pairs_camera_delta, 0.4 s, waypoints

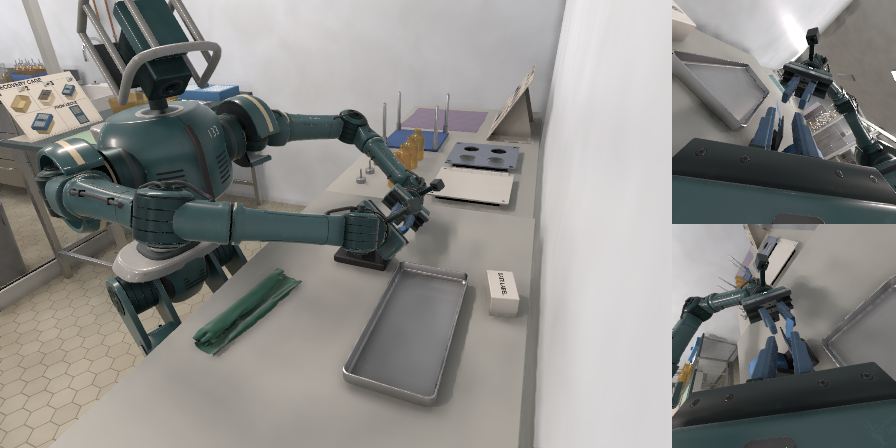R 114 7 899, 37 -3 93, 64 73 -23, 20. L 140 -1 960, -30 41 -86, -75 -66 -5, 24. Base. Camera 1440, -5 -88 -48

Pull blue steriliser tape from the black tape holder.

R: position x=-6 y=+11 z=-4 rotation rx=+1.4 ry=-1.7 rz=-2.6 grip=-6 | L: position x=+0 y=+0 z=+0 grip=-1
